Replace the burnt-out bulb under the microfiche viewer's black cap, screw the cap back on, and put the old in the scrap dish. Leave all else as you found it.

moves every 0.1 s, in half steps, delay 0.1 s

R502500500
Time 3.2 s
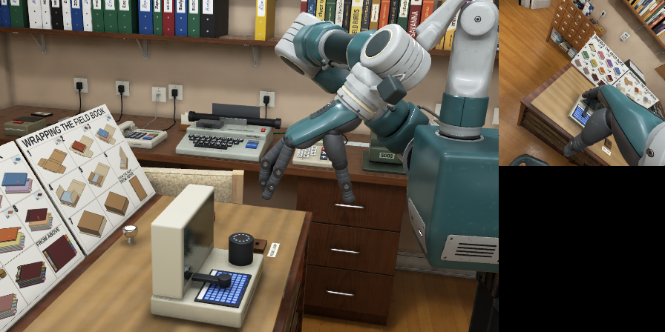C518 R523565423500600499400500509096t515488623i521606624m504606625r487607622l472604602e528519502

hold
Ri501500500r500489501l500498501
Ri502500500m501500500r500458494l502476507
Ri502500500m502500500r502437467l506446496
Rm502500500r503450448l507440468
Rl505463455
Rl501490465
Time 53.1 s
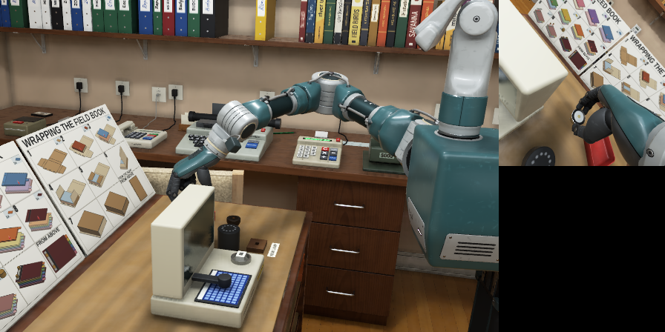C518 R475611521499600500401499487026t515525624i524568626m506565625r490543556l478542551e559556586

R602498462500490500500e543508521
R594500451500490500500e527504513
R585504441500488498500e509500504
R565502431500486498500e484494493
R543502425500486500500e464488483
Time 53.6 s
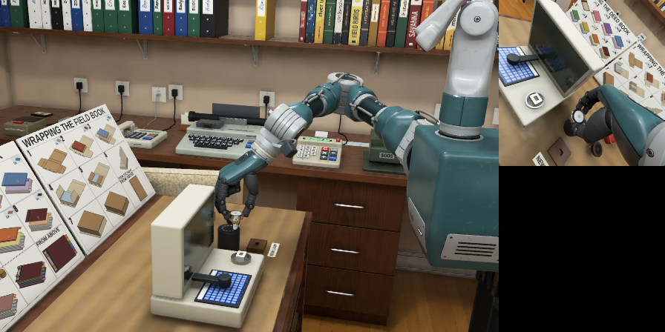C518 R499612509498600499402498478026t515525624i524568626m506566625r490543556l478542551e563556588

R518500424498486500500e448484468
R503498428498488500500
R494498442498490500500
R491500459500492500500
R492500473500492500500i498487496m500491497
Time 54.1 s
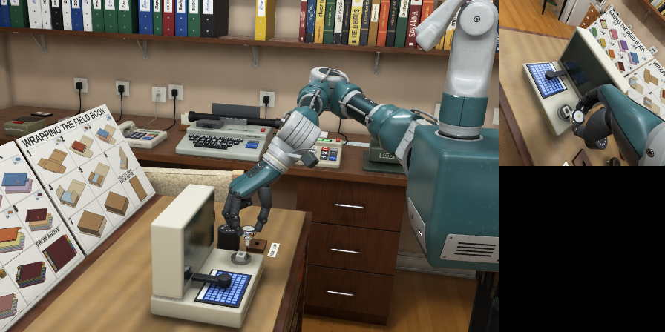C518 R501612492498600499405498468026t515525624i524568626m506566625r490543556l478542551e549553579

R494502481498494502500
R495502487498496502500
R498502492500496500500
R501502496t503522493
hold
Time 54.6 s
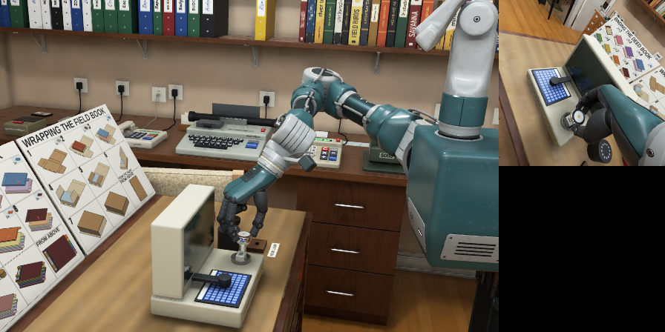C518 R500612489498600498407497463026t515525624i524567626m506565625r490543556l478542551e547553578

R502500498
Rt503524493i497487496
Ri497486496m500490496
Rt502525492
hold
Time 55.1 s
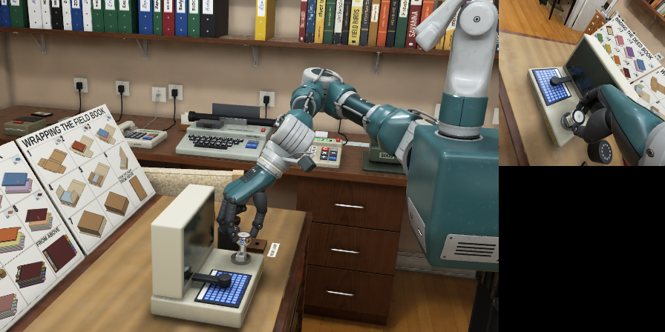C518 R500612488498600498407497463026t515525624i523568626m506565625r490543556l478542551e547553578

hold
R500504498500496502500
R496508501502494502500
R496510501
R500508500
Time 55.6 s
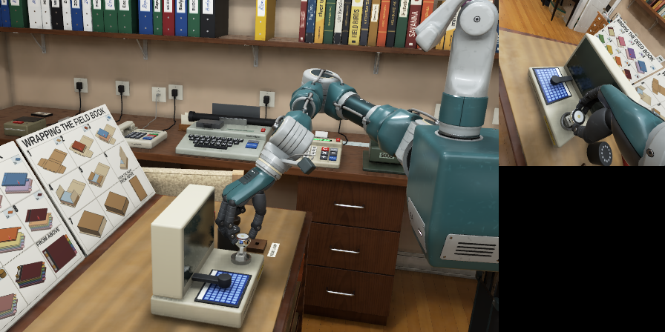C518 R499614489497600499408497460026t515525624i523568626m507565625r490543556l478542551e547554578

R502508498
R503508497
R502506498
R502502498
hold
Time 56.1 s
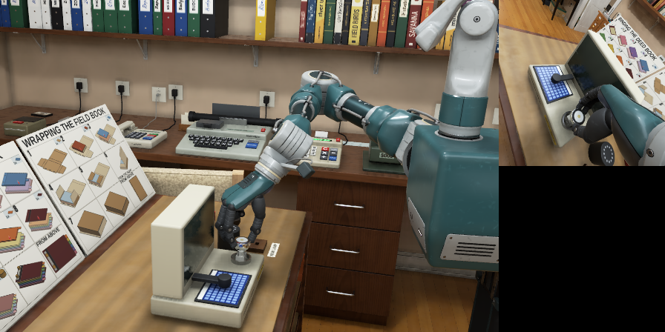C518 R499616489497600499408497461026t515525624i523568626m507565625r490543556l478542551e547555578

hold
R502508498
R502514498
R502512498
hold
hold
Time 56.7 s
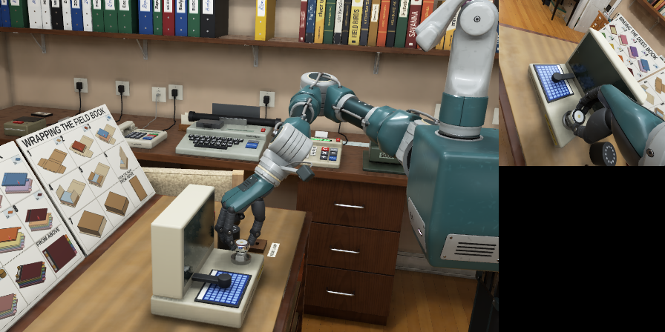C518 R499617489497600499408497460026t515525624i523568626m507565625r490543556l478542551e546556578

R503500497
R504496499
R502496498
Re502492500
hold
hold
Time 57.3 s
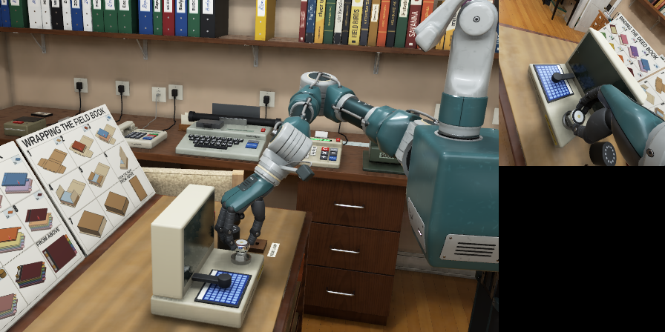C518 R499617489497600499408497461026t515525624i523568626m507566625r490543556l478542551e546555578

Rt502518495i499489497m500493497
Rt501506499i500496499m500497499
Rt500499500i500501500m500501500
Rt500499500i499501500m500501500
Rt500499500i499502500m500502500
Rt500498500i500502500m500502500
Rt500495500i500506500m500506500r500499501l500499501
Rt500490500i500510500m500511500r500497503
Rt500492500m500510500r500498506l501498505
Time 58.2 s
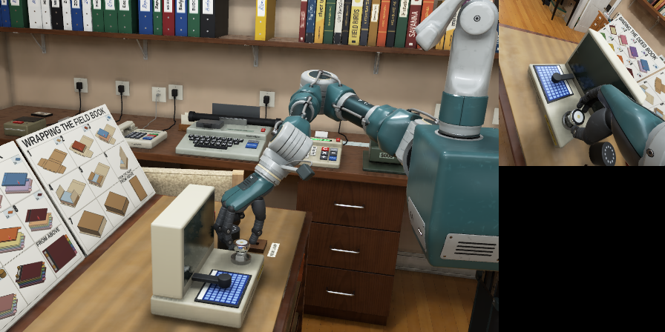C518 R499617489497600499408497461042t515518624i523576626m507574625r490541557l478541552e546555578

Rl501499504
Rr500500503l501498504
Rr500500502l500500504
R504496499r500500502
R504484499500498500500r500500502l500500502
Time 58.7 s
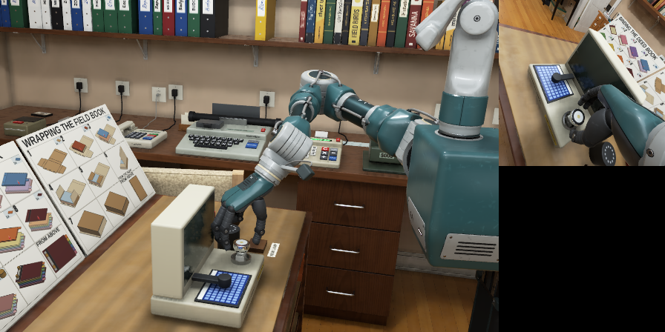C518 R499616489497600499408497461052t515513624i523580626m507580625r490540563l479539558e547554578

R504470499500494500500t500498500i500502500m500503500r500500502l500500501
R506470511500486500500t500494500i500506500m500507500r500500502
R513476530500478500500
R518486555502474498500
R520494573502472498500
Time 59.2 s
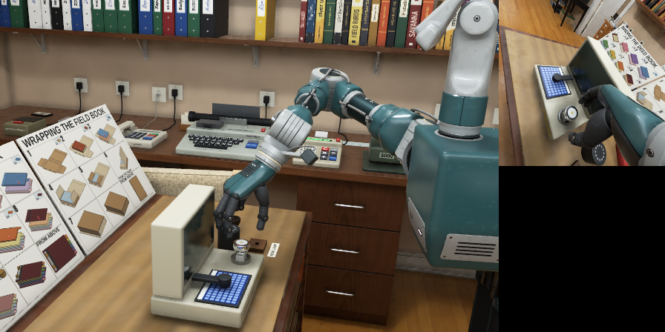C518 R501610496498600499415498447064t515508624i523586626m507586625r490540566l478539559e557554585

R511500578502472500500
R497504572502472500500
R477510562502474500500
R460514552502476500500
R454522541502478500500
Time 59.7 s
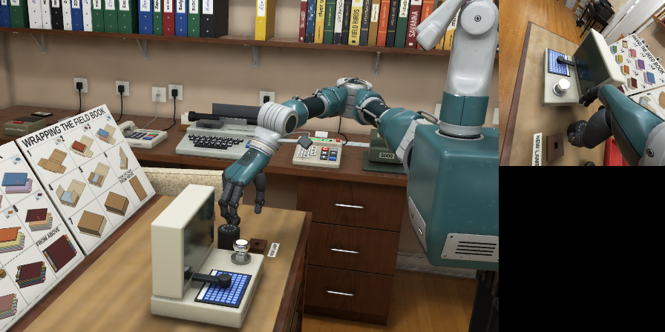C518 R498612514499600500430499428064t515507624i523586626m507587625r490540566l478539559e572561591

R458530532502482500500e485504495
R474532520502488500500
R488524511500494500500
R498514502
R500504500
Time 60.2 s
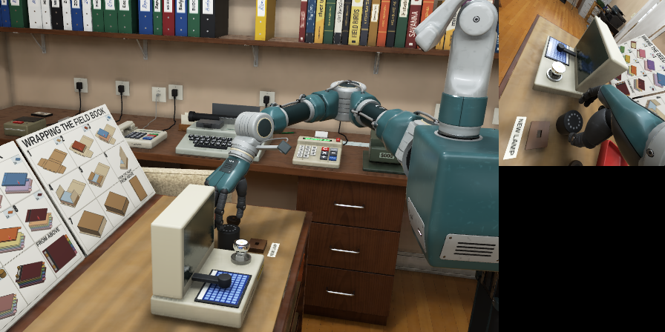C518 R491619520500600500438500422064t515507624i523586626m507587625r490540566l478539559e569562591

hold
hold
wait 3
R502510502t500503500i500501500m500499500
R501520504t500508500i500499500m500497500r500500499l501500499
R501524504t500502500i500501500m500499500r499500500l501500500
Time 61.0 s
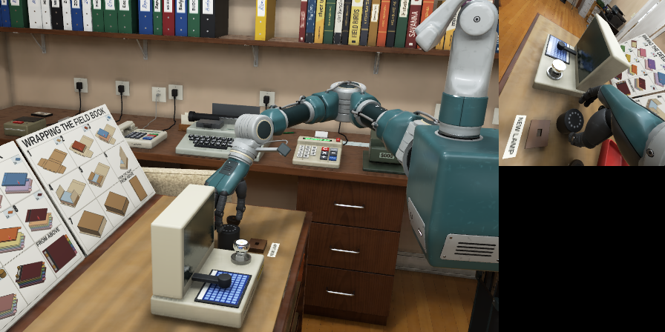C518 R491621520500600500438500422061t515510624i523586626m507586625r490540566l479539559e569563591

R500520500t500498500i500499500
R502520500r500500501l500500501
R503518497t500503500m500497500
R503516497t500510500i500494500m500491500
R502512498t500510500i500490500m500489500
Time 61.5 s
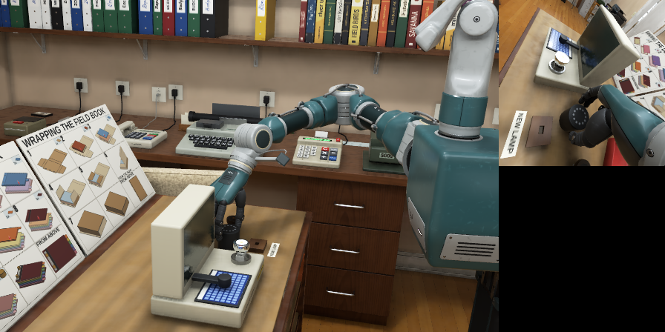C518 R491626521500600500438500422055t515513624i523584626m507582625r490540566l479539560e568565591

R502506498t500504500i500490500m500495500
Rt500498500i500495500
Rt501507499i500497499m500496499r500500499l500500499
Rt502525495i499491498m499489497r500500497l500500498
Rt504539488i499484496m499483494l501500497
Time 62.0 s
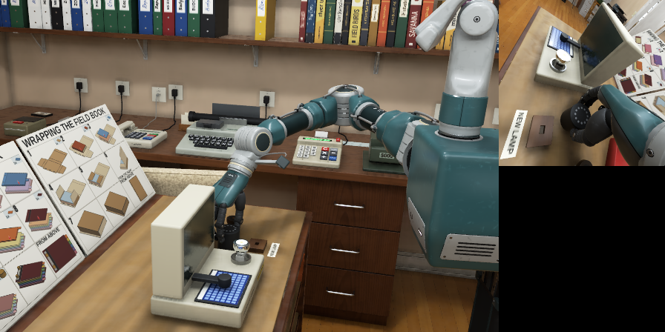C518 R491627521500600500438500422044t515517624i524577625m506575625r490540565l479539559e568565591

R502496498500498500500i498483496r500500497
R507480492500490500500t503533490i498482496m500483495r500500497l501501497
R511460485500484502500t502529492i498483497m500485496r500500497
R521438467500478502500t501524494i499486498m500487497r500500497l500500498
R532424450502474500500t501520496i499489499m500490498r500500497l500500498e488470492
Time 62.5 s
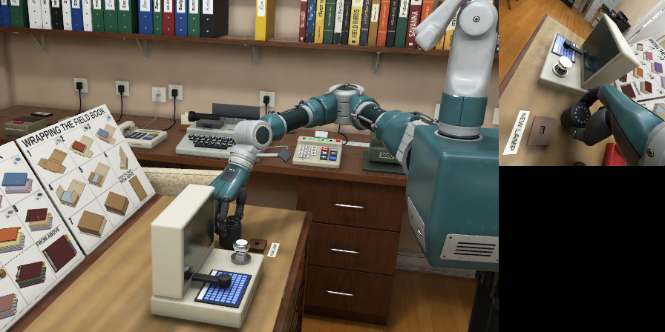C518 R493620518499600500446499416043t515519624i524578625m506575625r490540560l479540555e568564591

R535422433502474500500t501515497i499491499m500492498l500500498
R533430423500476500500t501511498i499493499m500493498r500501498l500501498
R523446417500476498500t500509499i500494500m500494499r500501498l500501498
R514462415500476498500t500511498i500494499
R504480425500478500500t501516497i499492499m500492498r499501499l500501499
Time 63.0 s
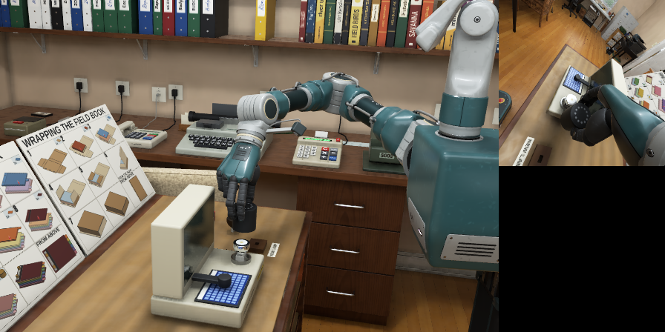C518 R500604498500600501467501405044t515517624i524577626m506575625r491541557l479541552e557555585

R497494441500480500500e452486469
R495504460498482500500t502517497i499492499r499502499
R496508472498484500500t502518497i499491499m500492498
R497508484500486500500m500491498
R498506492500490500500
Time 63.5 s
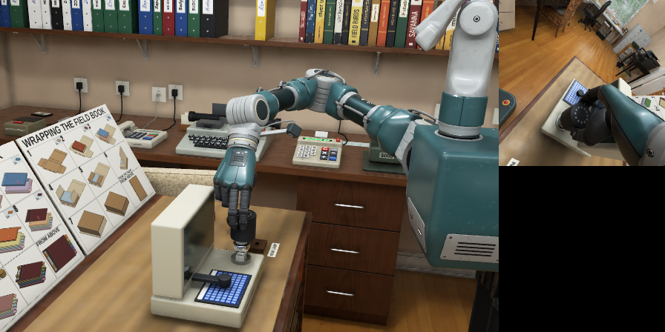C518 R499604488500600500483500401043t515518624i524577626m506575625r490542556l478542551e547554579

hold
hold
Rt501516497i499492499m500492498
R502500498
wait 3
R502510500
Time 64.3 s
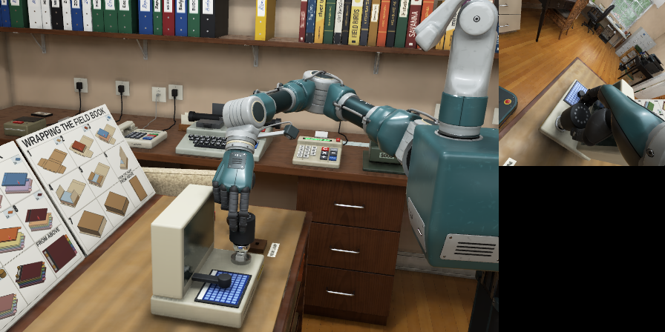C518 R499605488500600500485500401044t515517624i524577626m507575625r490543556l478542551e547555578

R500522502
R500536500
R502542498
R503534497
R503522497
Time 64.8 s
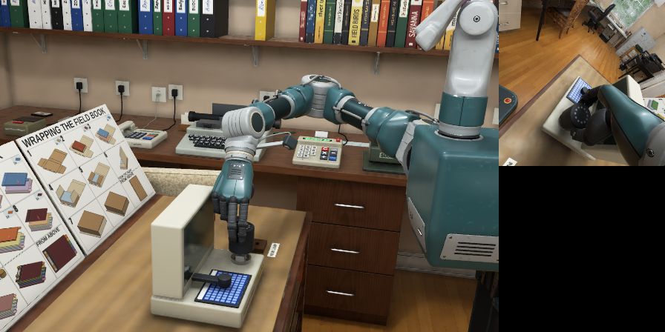C518 R498613488500600500485500401044t515517624i524577626m507575625r490543556l478542551e546559579

R502514498
R502512498
R502508498e500500500
R503506497e500496498
hold
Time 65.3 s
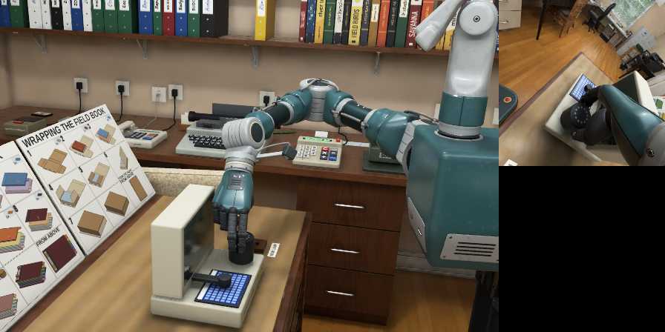C518 R498616488500600500485500401044t515517624i524577626m507575625r490543556l478542551e546559579

hold
hold
R502502500500528500500
R504502499500556500500
R506502499500568500500
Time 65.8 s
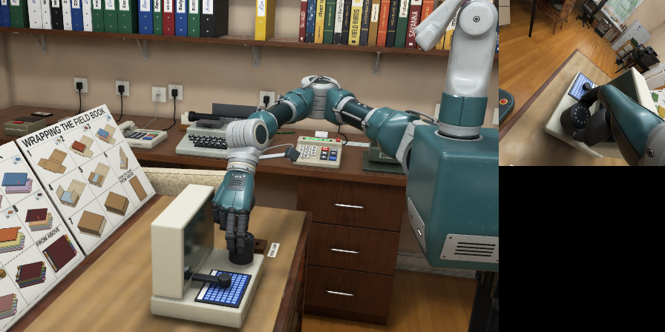C518 R498616489500600500460500408043t514517624i524577626m507575625r490543556l478542551e549557580

R506502499500570500500
R505502497502572500500e502492500
R505502497502578500500e489512496
R505502497500582500500
R505502497500588500500
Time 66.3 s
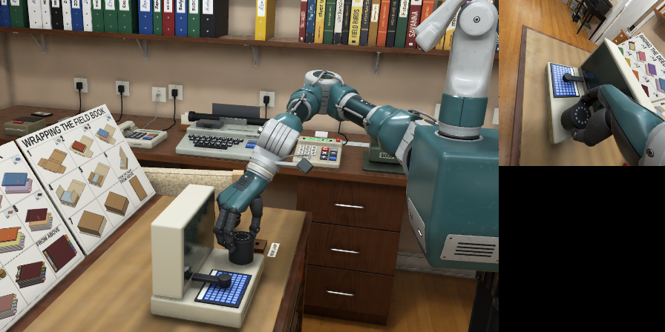C518 R499617489500600500414500449043t513518624i524577626m507575625r490543556l478542551e548555579

R505502497502596500500t504516498
R505502497502600500500e428482432
R505502497500600500500
R505502497502600500500e430484413
R505502497502600498500t504515498i499493499m500493498e438484411
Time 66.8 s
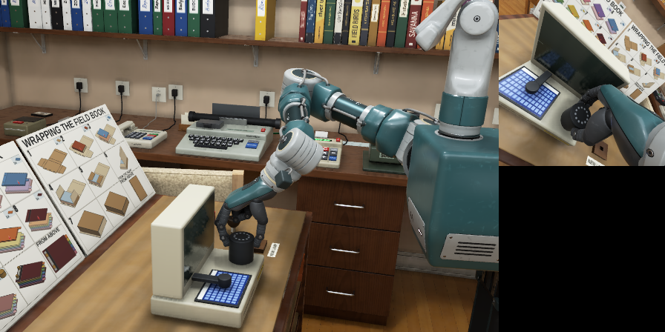C518 R499617489499600499407500536044t514517624i524577626m507575625r490543556l478542551e530552561

R505502497502600498500t503514498e455450403
R504502499502600498500t503512498i499494499m500494498e471428404
R504500499502592500500t501505500i500498500m500498500e485430413
R504500499502578500500t499500500i500501500m500501500e491452432
R502500500502550500500t499499500m500502500e495474460
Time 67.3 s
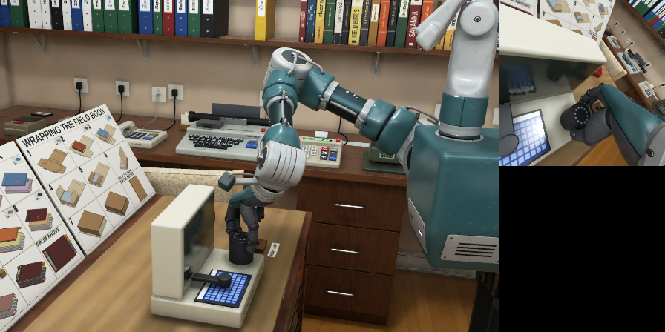C518 R500617489499600500464500593046t515516625i524577626m507575625r490543556l478542551e523537539

Rt500499500i500502500m500502500
Rt501499500i500503500m500503500
Rt501497500i500505500m500505500
Rt501493500i500507500m500508500r500498503l500500503
Ri500504500r500498506l500499504
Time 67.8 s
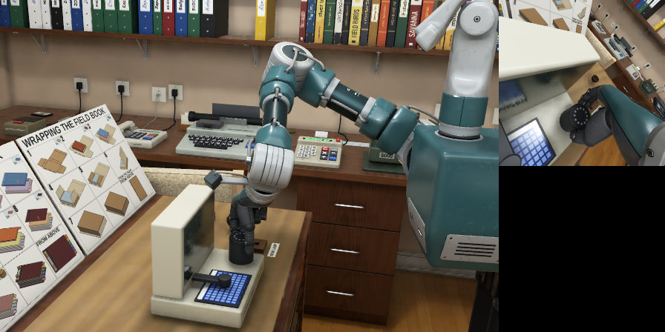C518 R500617489500600500473500596056t515511625i524583626m507581625r490542557l478542552e523536537

Rt501497500r500499504l501497504
Rr500500502l501498504
R502500498500478500500t500501500r500500502l500500503
R502500498500448500500l500500503
R502498498500424500500r500500502e523490540
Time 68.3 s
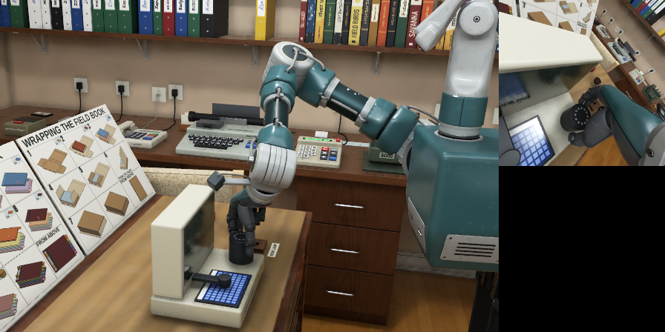C518 R500617489500600500456500590062t515508625i524585626m507585625r490541563l478540558e524535540

R502498498500410500500r500500502
R501498496500404500500r500500502l501500501e538498572
R501498496500402500500r500500502
R501498496498400500500e556514590
R502500498498400500500
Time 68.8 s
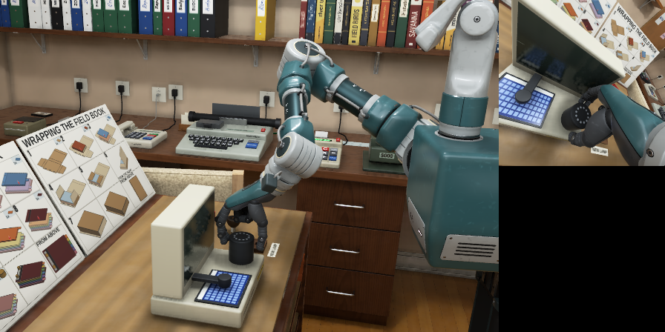C518 R500617489501600501403501523062t515508625i524585626m507585625r490540565l479539560e535535559

R502498498498400502500e568524588
R499500496498402502500
R499498496498412500500
R500498498498426500500e539498528
R499498496498434500500
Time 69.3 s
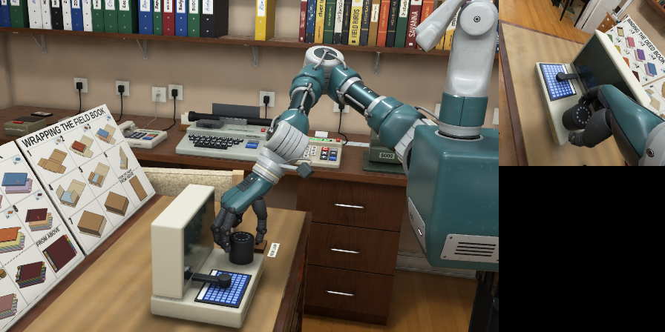C518 R499617489500600501418501443062t515508625i524585626m507585625r490540566l479539560e549539574

R497498497498436500500e513508514
R496498499498440500500e503546522
R498500498500440502500e496576529
R500502500500438502500t500504500i500495500m500495501
R500500498500434500500t500510500i500489500m500489501
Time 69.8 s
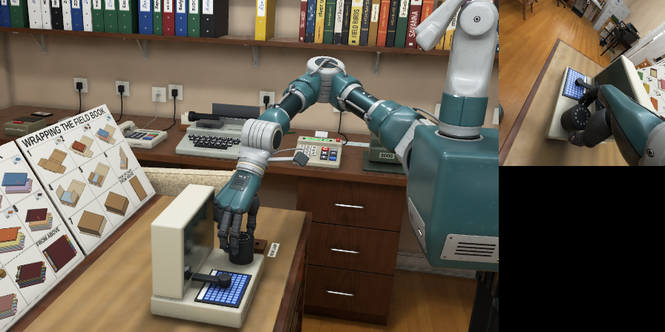C518 R499617488500600500462500408060t515509625i524584626m507584625r490540566l479539560e549550578

R501498496500446500500t500506500i500494500m500493500
R503500495500472500500t500511499i499496500m500495499r500500499l500500499
Rt501524495i499489498m499490497r500500497l500500497
Rt503539488i498481496m499483494
R502500498500516500500t503538487i499480495m499483494r500500497l501500497
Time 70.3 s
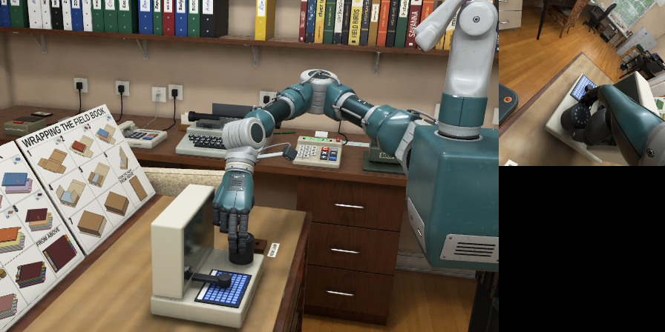C518 R499616488500600500485500401043t515518624i523577625m506575625r490540563l479539557e546554578

R503500497500542500500t503536489i498479495m500482494r500500497l501501498
R503498497500562500500t503531492i498483497m500485496l501501498
R503498497500566500500t503525494i498486497m500488497r500501497l500500498
R503500497500566500500t504519496i499490498m500491498l500500498e510474498
R505500497500568500500t504514498i499492499m500494499r500501497l500500498e500502500
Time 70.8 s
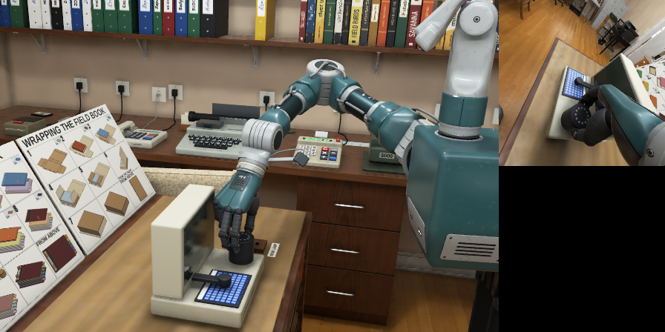C518 R499617489500600500439500421043t513517624i524576625m506575625r490541559l479540554e550547578

R505500497500574500500t504510498i500494499m500495499l500501498
R505500497500580500500t504508499i500495499m500496499r500501498l500501498
R505500497502590500500t503510499i499494499
R505500495502596500500t504514498i499491499m500493498r500501499l500501499
R505500495502600500500t504521496i499488498m500490497e431480427
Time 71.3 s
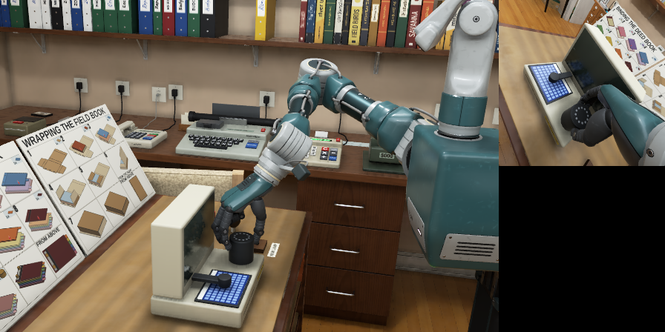C518 R499617489500600500401500485044t514517624i524577625m506575625r490542556l478541551e541547571

R505500497502600500500t504522495i499487498m500489497
R503500497502600500500t504522496e436482412
R503500497502600500500t504521496i498488498m499490498
R503500497502600500500t504520496
R503502497502598500500t503515498i499492499m500493499e464482420
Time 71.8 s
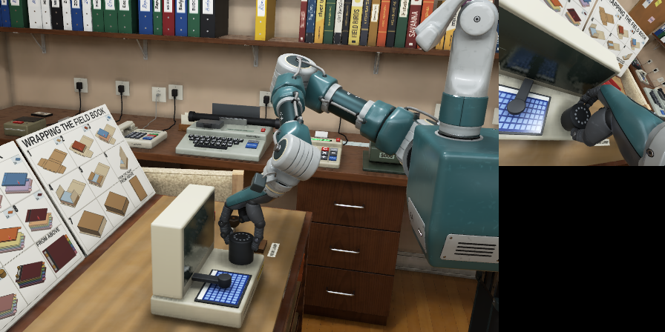C518 R500617489500600499428500570043t515517624i523576625m506574625r490542556l478542551e525544550

R504502499502588500500t501505500i500497500m501498500e483452422
R502500500502574500500t499500500i501500500m501501500e494454436
R502500500502544498500t499499500i500501500m500502500
Rt500499500i500502500m500502500
R502500500500502500500t501499500i500503500m500503500
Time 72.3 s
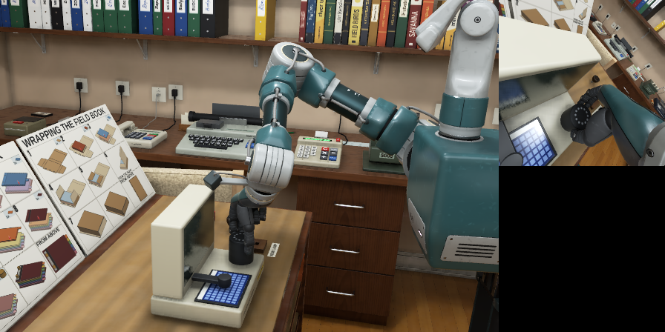C518 R500617489500600500473500596048t514514625i524577625m506576625r490543556l478542551e523536537

Rt501495500i500506500m500506500r500499501l500499501
Rt501493500i500507500m500507500r500497503l500500503
Rm500506500r500498506l500499504
Rt501498500l501497504
R502500498500496500500r500500503l501498504
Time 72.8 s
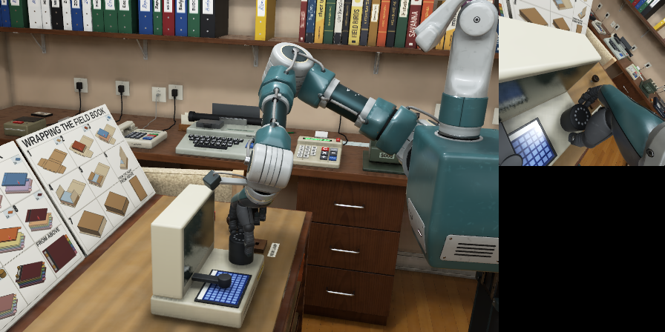C518 R500617489500600500473500596063t515507625i524585625m507585625r490540561l478540555e523536537

R502500498500472500500t500501500r500500502l501499504
R502498498500444500500t500501500r500500502e515488523
R502498498500420500500r500500502
R502498498500408500500r500500502l500500501
R502498498500402502500r500500502e540498573
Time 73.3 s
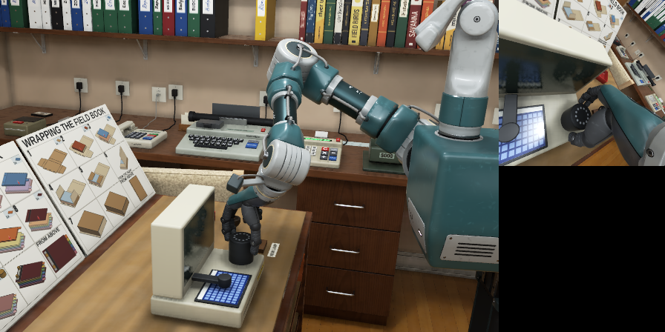C518 R500617489501600500427500568062t515508625i524585625m507585625r490540565l479539559e527534546

R501498496500400502500
R501500496500400500500e556516590
R502500498498402500500
R502498498498402500500e566528586
R500498498498404500500
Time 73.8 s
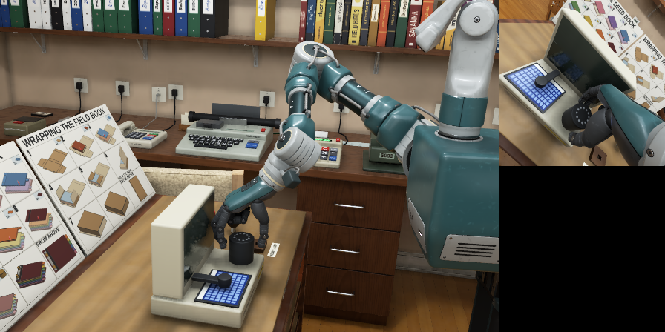C518 R499617489501600501401501483062t515508625i524585625m507585625r490540566l479539560e542538568

R499498496498414500500e549508547
R499498496498426500500e536490523
R499498496498434500500
R498498498498438500500e514516517
R498498498498440502500e504552526
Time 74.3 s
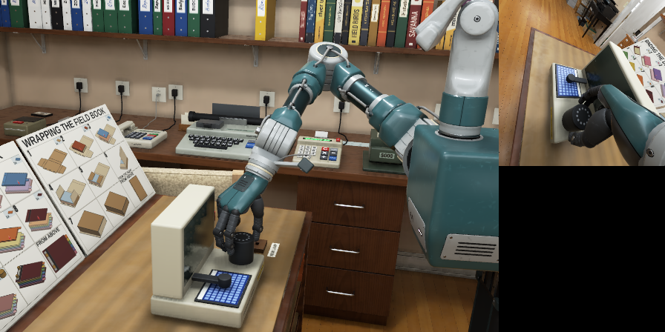C518 R499617488500600501435501424062t515508625i524585625m507585625r490540566l479539560e550539575

R498500498498440502500i500499500m500499500e493578526
R500502500500438500500t500506500i500493500m500493500
R502500498500434500500t500511500i500489500m500489500
R503498495500450500500t500508500i499497500m500497500r500500499l500500499
R501500496500478500500t500499500i500499500m500499500r500501500l501500500
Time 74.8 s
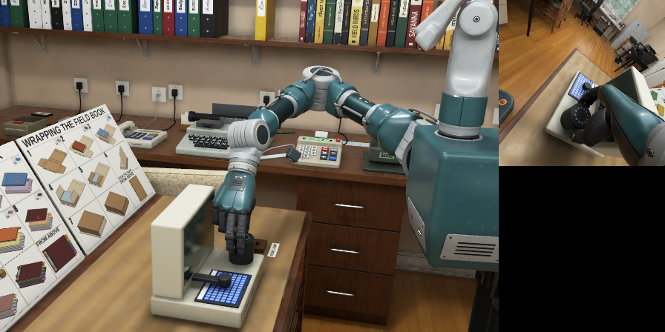C518 R499617488500600500483500401047t515515625i524578626m507577625r490540566l479539559e546554578

R502500498t500502500i500498500m500498500
Rt501519497i499489499m499489498r500500499l500500499
R503500497500520500500t502535491i498482497m499483495r500500497l500500497
R503500497500548500500t503540487i498479495m499482494
R504500499500564500500t504535490i498482496m500485495r500500497l501501497
